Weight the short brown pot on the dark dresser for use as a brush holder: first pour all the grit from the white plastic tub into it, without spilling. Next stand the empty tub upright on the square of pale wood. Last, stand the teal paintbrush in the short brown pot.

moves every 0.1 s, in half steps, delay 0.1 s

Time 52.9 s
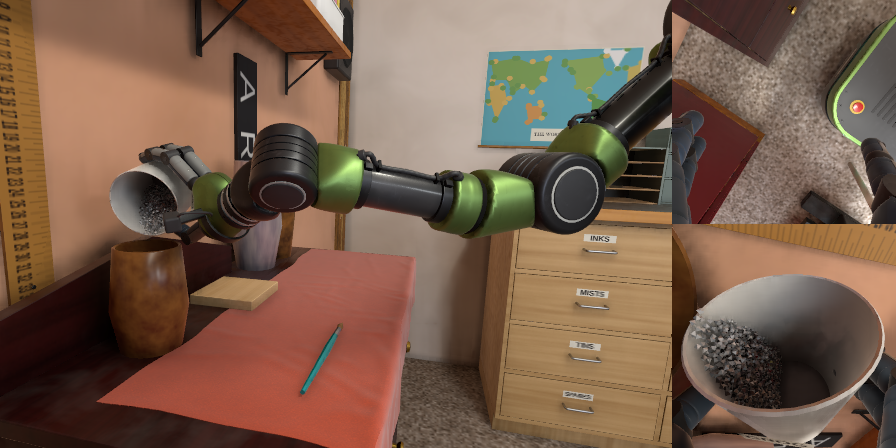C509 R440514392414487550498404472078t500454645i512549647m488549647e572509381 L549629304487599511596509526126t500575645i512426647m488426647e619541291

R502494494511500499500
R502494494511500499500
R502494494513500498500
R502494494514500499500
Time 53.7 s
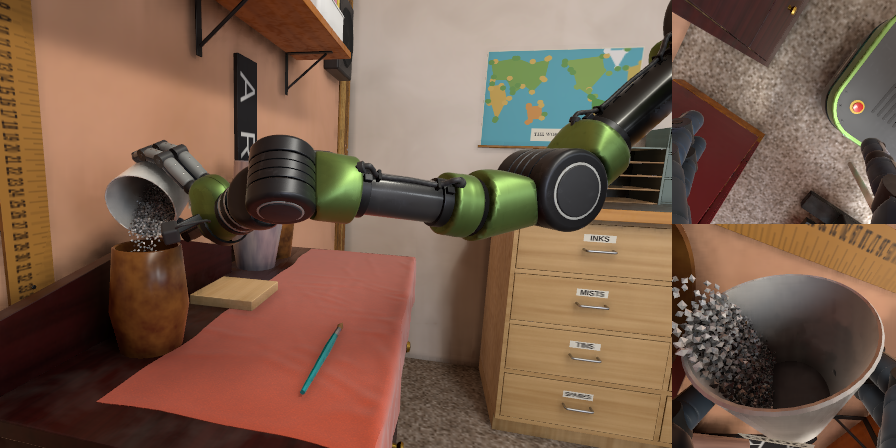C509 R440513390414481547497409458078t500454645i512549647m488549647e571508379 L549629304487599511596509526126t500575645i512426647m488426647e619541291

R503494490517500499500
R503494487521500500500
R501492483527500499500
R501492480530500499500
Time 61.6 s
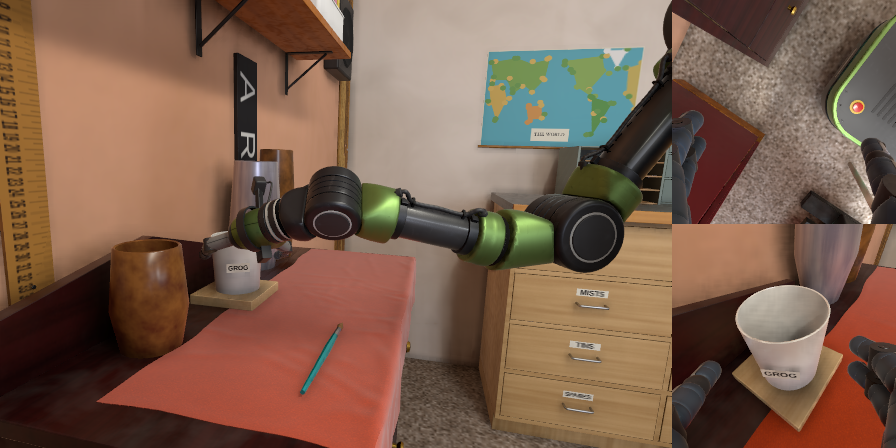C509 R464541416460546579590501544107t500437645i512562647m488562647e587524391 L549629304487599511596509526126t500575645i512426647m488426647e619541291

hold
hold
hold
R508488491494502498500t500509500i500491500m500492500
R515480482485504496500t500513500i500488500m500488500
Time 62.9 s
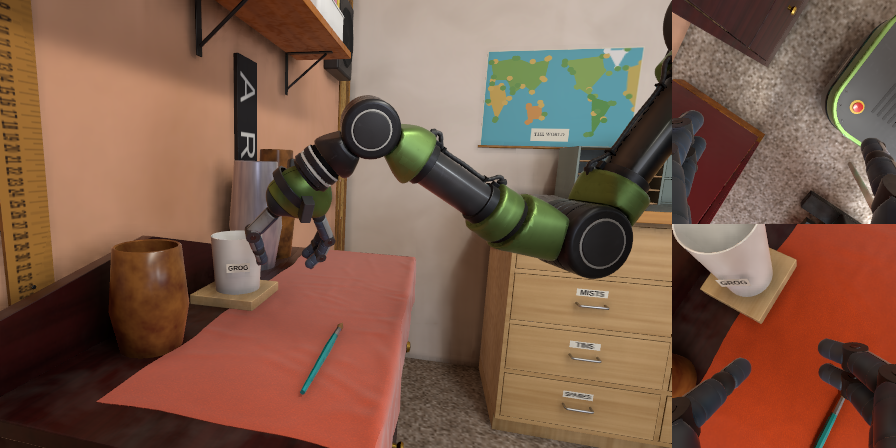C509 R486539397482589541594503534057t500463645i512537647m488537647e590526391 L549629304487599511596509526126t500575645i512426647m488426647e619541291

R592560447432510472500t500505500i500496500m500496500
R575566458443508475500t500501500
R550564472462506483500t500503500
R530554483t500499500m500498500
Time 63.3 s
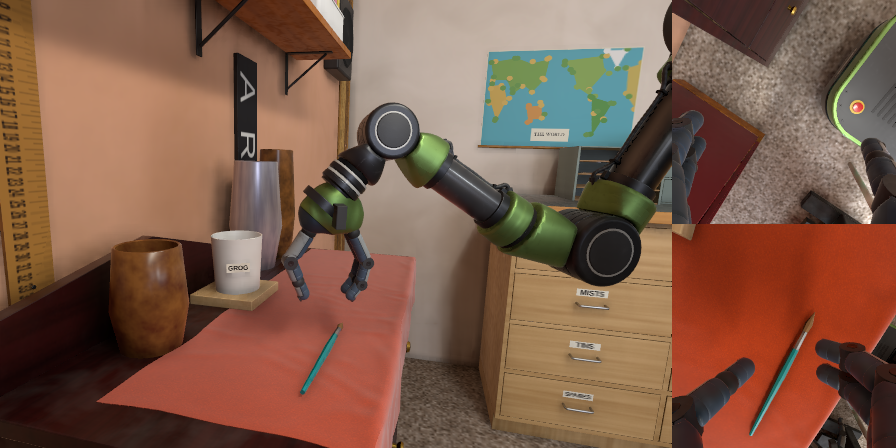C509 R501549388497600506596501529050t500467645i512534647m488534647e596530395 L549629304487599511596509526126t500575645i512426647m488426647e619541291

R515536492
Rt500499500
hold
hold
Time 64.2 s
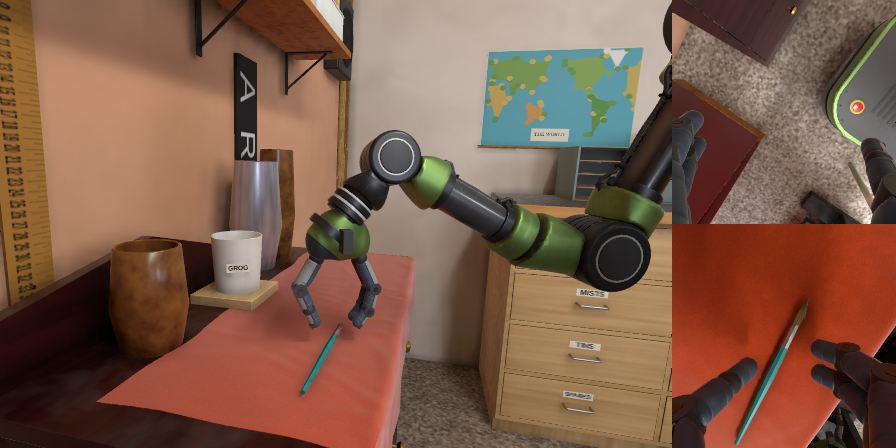C509 R504558386500600500596500527042t500470645i512530647m488529647e601532396 L549629304487599511596509526126t500575645i512426647m488426647e619541291

R503532500t500505500i500495500m500495500
Rt500505500i500495500m500495500
Rt500505500i500495500m500495500
Rt500505500i500495500m500495500
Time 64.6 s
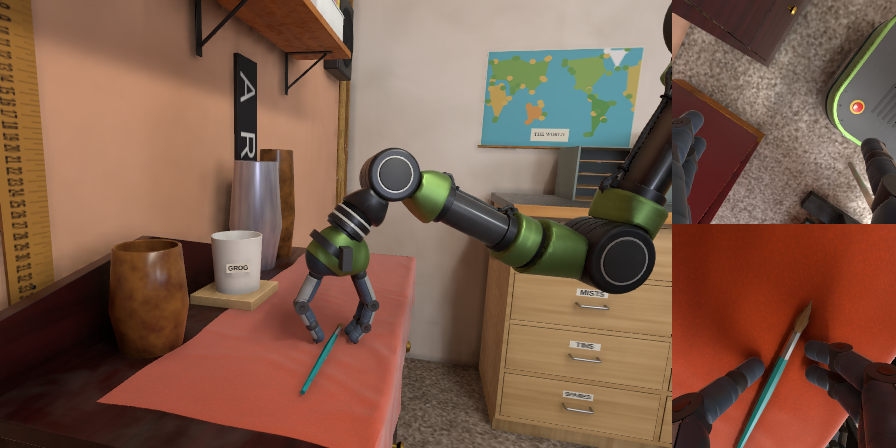C509 R504563386500600500596500527032t500475645i512525647m488524647e603533396 L549629304487599511596509526126t500575645i512426647m488426647e619541291

Rt500505500i500495500m500495500 L500500500
Rt500505500i500495500m500495500
Rt500505500i500495500m500495500
Rt500505500i500495500m500495500
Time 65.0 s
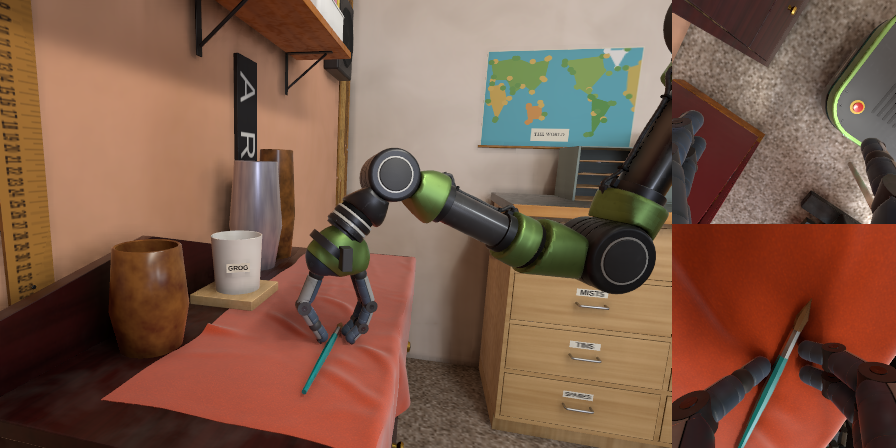C509 R504563386500600500596500527022t500481646i512520647m488519647e603533396 L549629304487599511596509526126t500575645i512426647m488426647e619541291

Rt500505500i500495500m500495500
Rt500505500i500495500m500495500
Rt500506500i500495500m500495500
Rt500506500i500495500m500495500
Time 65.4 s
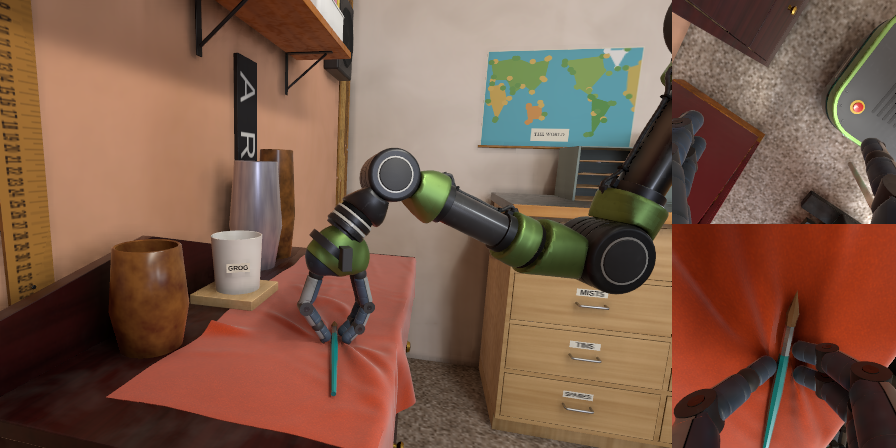C509 R504563386500600500596500527012t500485646i512515647m488514647e603533396 L548629304487599511596509526126t500575645i512426647m488426647e619541291

Rt500506500i500494500m500495500
Rt500501500i500499500m500494500
Rt500505498i500496499m500496499
Rt500509496i500493497m500493497
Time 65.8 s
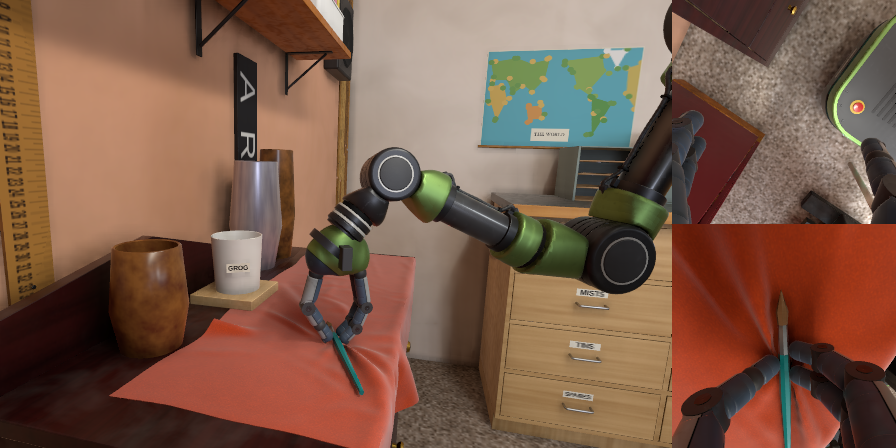C509 R504563386500600500596500527007t500488647i512513648m488511648e603533396 L549629304487599511596509526126t500575645i512426647m488426647e619541291

Rt500513495i500491496m500492496
Rt500512495
hold
hold
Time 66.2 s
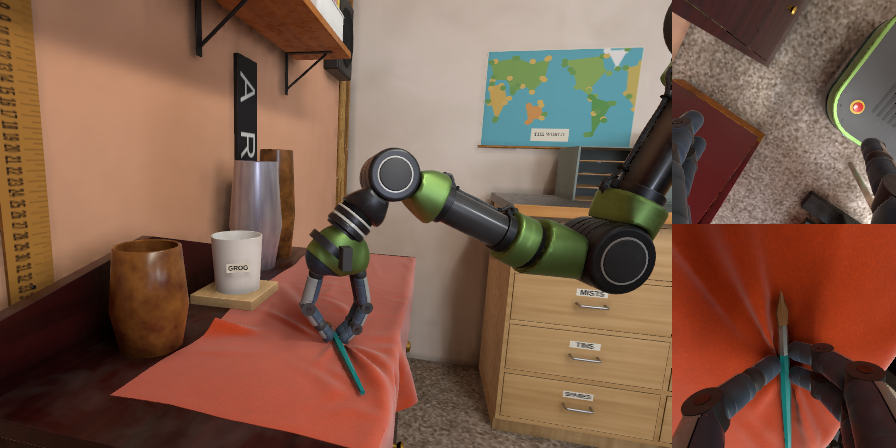C509 R504563386500600500596500527005t500489646i512512647m488511647e603533396 L549629304487599511596509526126t500575645i512426647m488426647e619541291

hold
hold
hold
hold
hold
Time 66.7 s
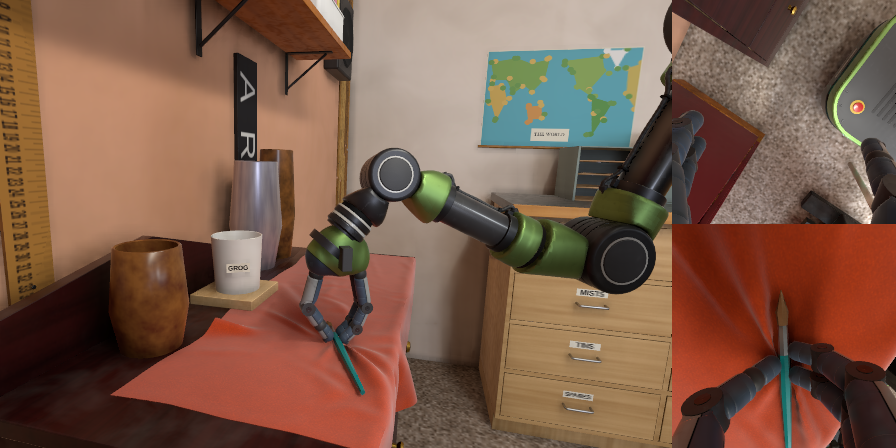C509 R504563386500600500596500527005t500489646i512512647m488511647e603533396 L549629304487599511596509526126t500575645i512426647m488426647e619541291

R502486501502498501500
R499468502503496503500
R493438502506490508500
R486414504511484515500
R474392506516476521500
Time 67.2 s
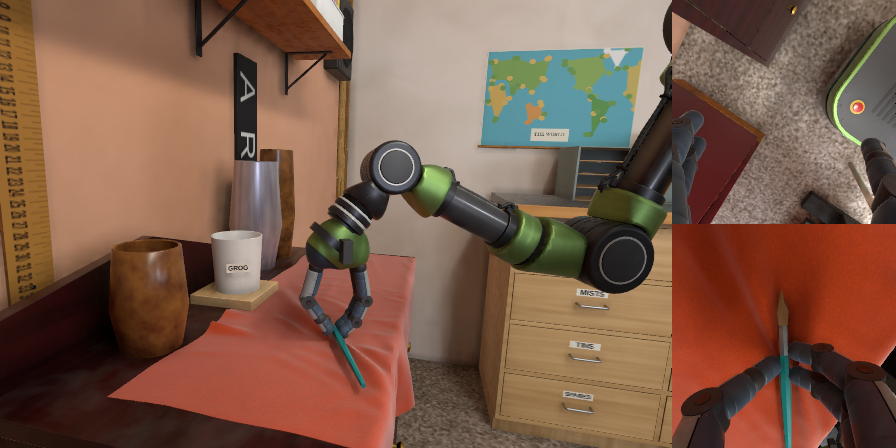C509 R503559387498600502596501529005t500489646i512512647m488511647e602533396 L548629304487599511596509526126t500575645i512426647m488426647e619541291

R458378509522470527500
R443370512527466530500
R431370510530466533500
R423372508533466536500
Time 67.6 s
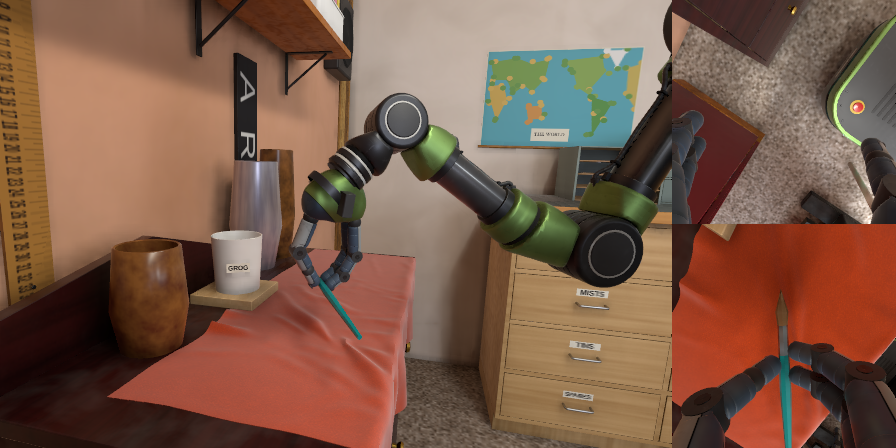C509 R497540388484598511590510543005t500489646i512512647m488511647e596530395 L549629304487599511596509526126t500575645i512426647m488426647e619541291

R417374506533466538500
R412380502536466541500
R406384499538466542500
R401390493542466543500
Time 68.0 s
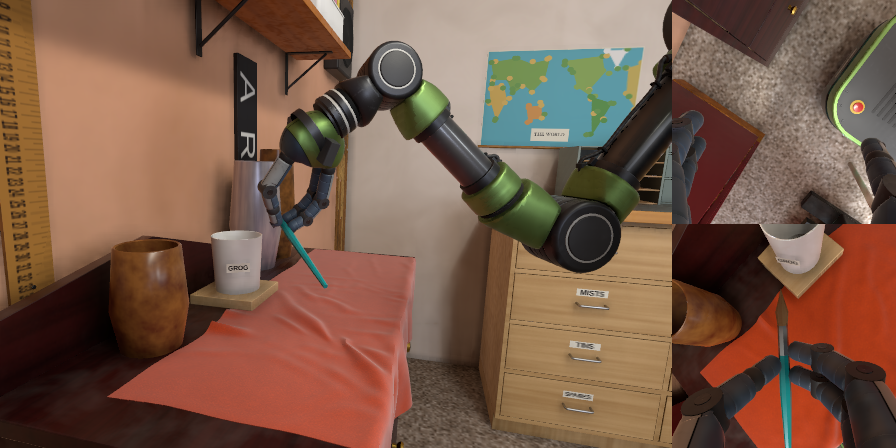C509 R483520390461589524576517562005t500489646i512512647m488511647e587524393 L548629304487599511596509526126t500575645i512426647m488426647e619541291

R397394489543468545500
R392402482547470547500
R389408477548472548500
R389422474550476550500
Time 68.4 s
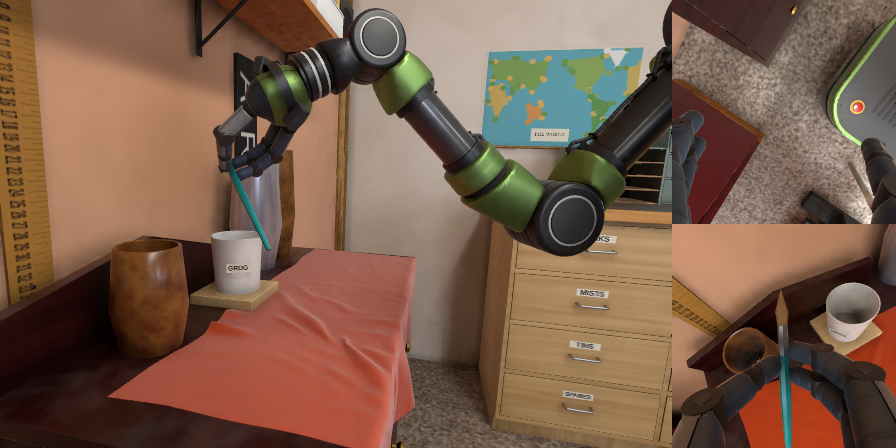C509 R465502388436569534559516579005t500489646i512512647m488511647e579518391 L548629304487599511596509526126t500575645i512426647m488426647e619541291

R391434471548478548500
R403454473543482545500
R414472477537486539500
R434492489527490530500
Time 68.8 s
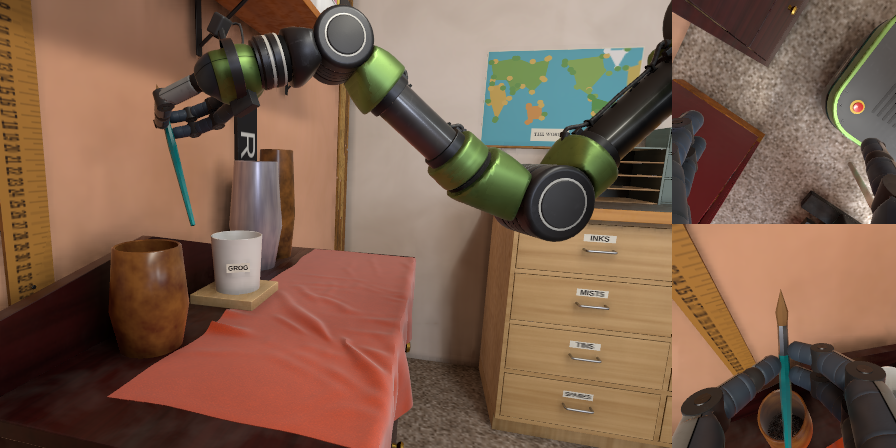C509 R446490384417540539545506589005t500489646i512512647m488511647e574513388 L548629304487599511596509526126t500575645i512426647m488426647e619541291

R453504497517494520500
R475506502
hold
hold
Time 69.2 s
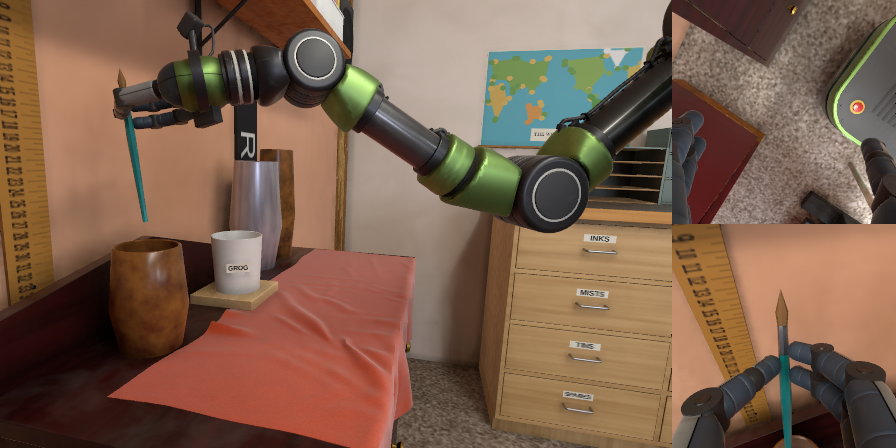C509 R436489382411523540541500591005t500489646i512512647m488511647e571510388 L548629304487599511596509526126t500575645i512426647m488426647e619541291

R503500503
hold
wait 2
R503516500501500498500
R503534500
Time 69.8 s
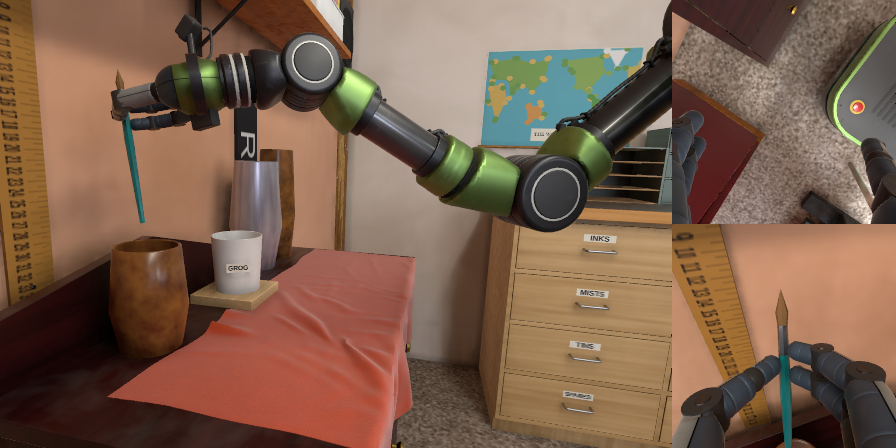C509 R435489382411523539541501591005t500489646i512512647m488511647e571510388 L549629304487599511596509526126t500575645i512426647m488426647e619541291

R503566500502500494500
R503588500502498494500
R503606500504498493500
R504610501502498494500
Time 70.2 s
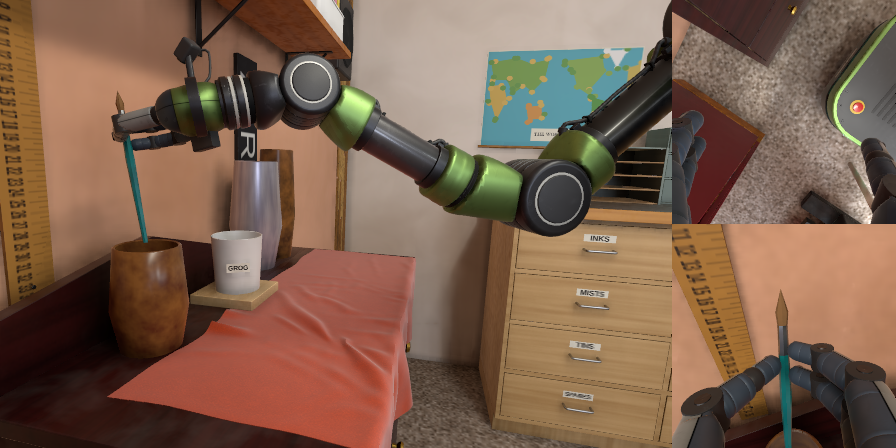C509 R435498382411525539540498591005t500489646i512512647m488511647e573512388 L548629304487599511596509526126t500575645i512426647m488426647e619541291

R504608501
R504596501501500496500
R504576501
R506556500
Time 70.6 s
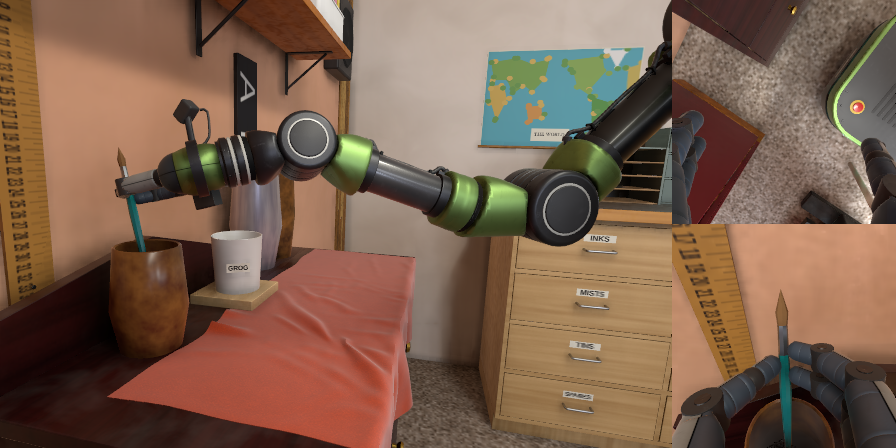C509 R435515382412527539540496592005t500489646i512512647m488511647e576515389 L548629304487599511596509526126t500575645i512426647m488426647e619541291

R506540500
R503528500
R502518501501498498500
hold
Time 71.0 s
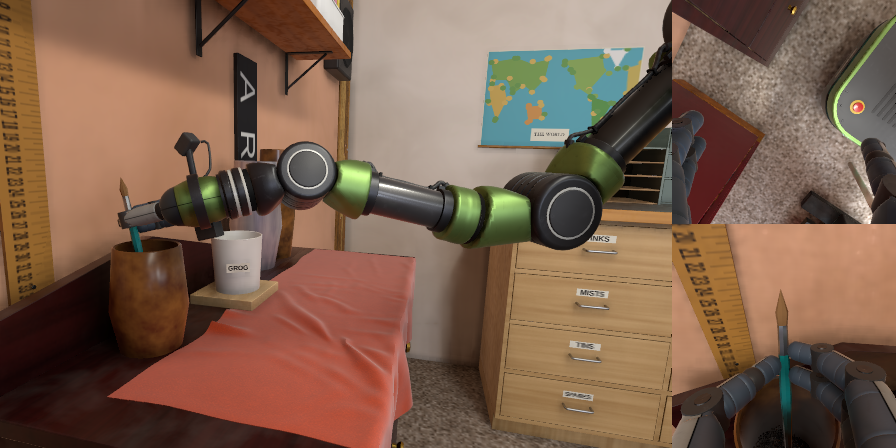C509 R436524382412527539540496592005t500489646i512512647m488511647e577516389 L548629304487599511596509526126t500575645i512426647m488426647e619541291

hold
R504498501500500500500
hold
hold
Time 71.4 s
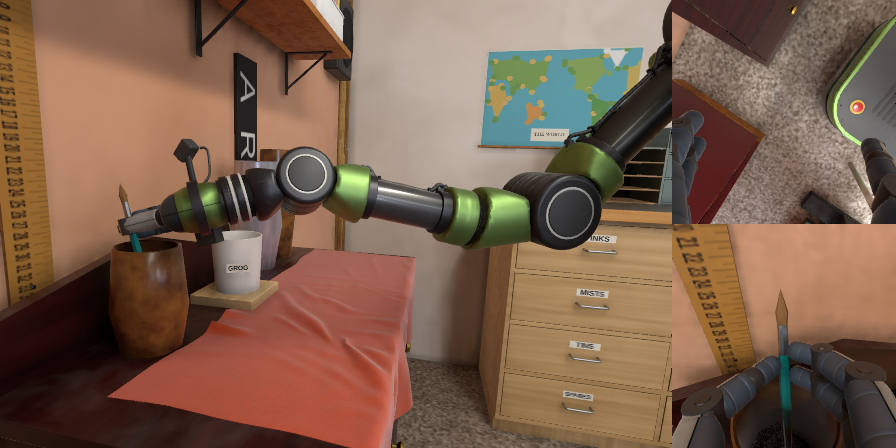C509 R436525382412528539539495592005t500489646i512512647m488511647e577516389 L548629304487599511596509526126t500575645i512426647m488426647e619541291

hold
hold
Rt500507497i500494498m500495498
Rt500502500i500499500m500499500
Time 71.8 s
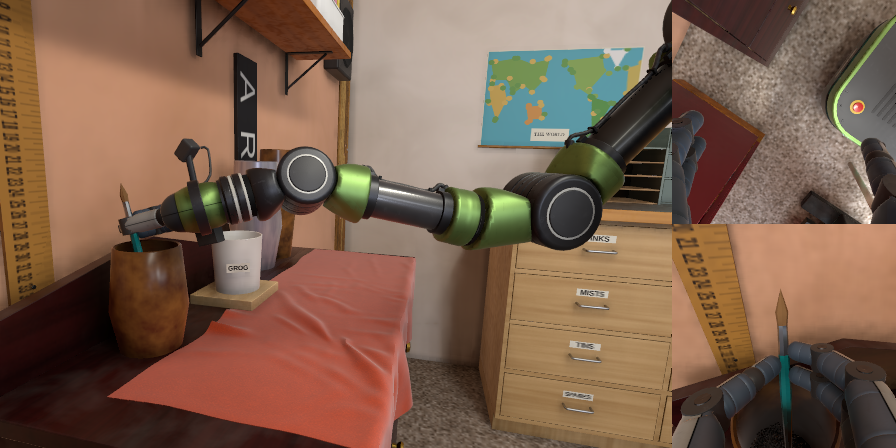C509 R436525382412528539539495592005t500489646i512512647m488511647e577516389 L548629304487599511596509526126t500575645i512426647m488426647e619541291

Rt500499500i500501500m500501500
Rt500497500i500502500m500502500
Rt500496499i500503499m500503499
Rt500494499i500505499m500505499
